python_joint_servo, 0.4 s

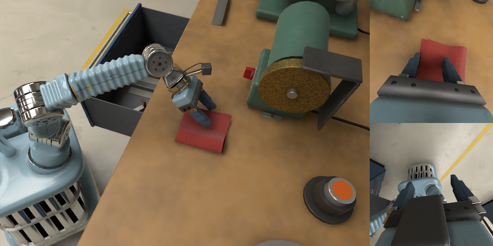R joints -12 12 17 61 -23 115 20, 424 -202 941, 0 0 -100, 0 -100 0, 94. L joints -34 30 -126 78 -126 -64 -37, 370 664 906, 50 48 -72, 75 -66 8, 56. Torso joints 241. Camera 733 368 1574, -46 28 -84, 45 89 4
right.servo_j([-0.216, 0.214, 0.289, 1.068, -0.406, 2.011, 0.355])
right.gripper.move(0.094)
left.servo_j([-0.590, 0.525, -2.194, 1.358, -2.199, -1.122, -0.647])
left.gripper.move(0.056)
torso.move(0.241)

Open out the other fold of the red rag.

left.servo_j([-0.586, 0.451, -2.171, 1.284, -2.152, -1.205, -0.540])
left.gripper.move(0.053)
